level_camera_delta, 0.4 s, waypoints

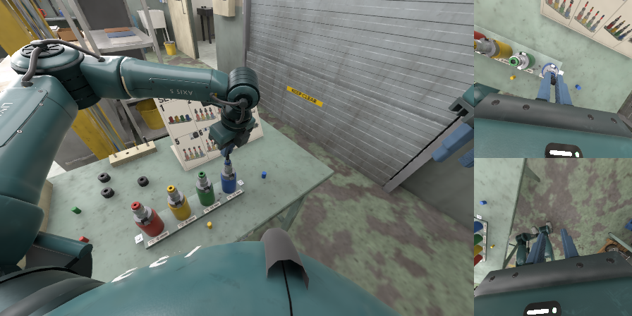R 391 212 209, 0 100 0, 95 -1 -32, 31. L -30 337 357, -20 96 21, 72 0 69, 11. Base. Head 12 46. Camera 1316, 0 72 70, 100 0 0

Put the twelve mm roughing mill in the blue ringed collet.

R500500500 L500500501500500500511 E500500
